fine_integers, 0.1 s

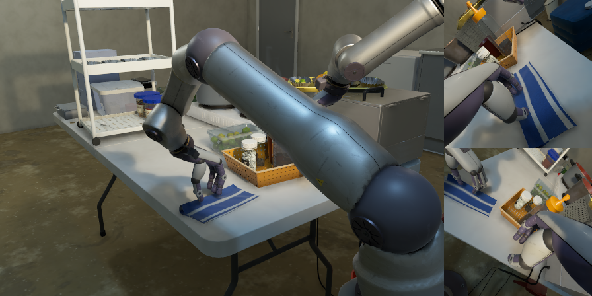R 523 67 157, -20 -7 -98, 91 35 -21, 35, tips 17 26 137, 25 77 138, 5 77 138, -14 78 134. L 566 358 35, 2 -2 -100, -52 85 -3, 42, tips 17 -22 137, 25 -81 139, 6 -81 138, -15 -81 134. Camera -368 519 481, 93 -20 -32, -22 -98 -3
52268,6742,15726,-17058,-24779,2643,3521,1682,2555,13698,2480,7718,13804,550,7735,13795,-1418,7781,13376,56551,35846,3517,-8464,30151,-394,4203,1652,-2229,13681,2512,-8069,13853,550,-8097,13816,-1451,-8146,13392

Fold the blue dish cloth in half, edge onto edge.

52279,6727,15711,-17059,-24775,2646,3543,1686,2566,13688,2477,7773,13799,550,7761,13804,-1452,7757,13445,56957,35265,2473,-8490,30136,-486,4225,1647,-2236,13703,2521,-8061,13854,550,-8093,13779,-1417,-8100,13337
